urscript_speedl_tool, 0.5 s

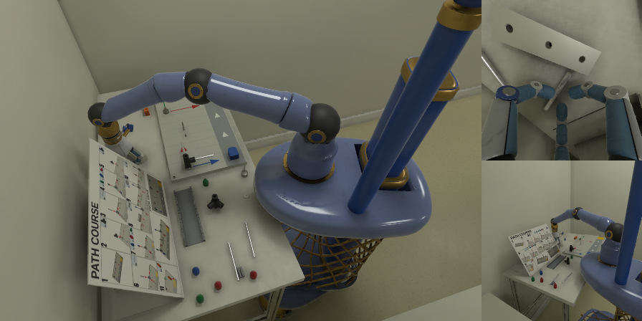R -420 849 684, 1 100 0, 70 0 -72, 24, tips 0 -20 133, 17 10 133, -17 10 132. Base. Camera 868, -1 77 64, 100 1 0

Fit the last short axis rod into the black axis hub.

speedl(in_tool([-0.002, 0.002, 0.022, 0.00, 0.00, 0.00]), a=5)
rq_move(212)
set_thumb([0.000, 0.000, 0.000])
set_index([0.000, 0.000, 0.000])
set_middle([0.000, 0.000, 0.000])
set_base([0.000, 0.000, 0.000])
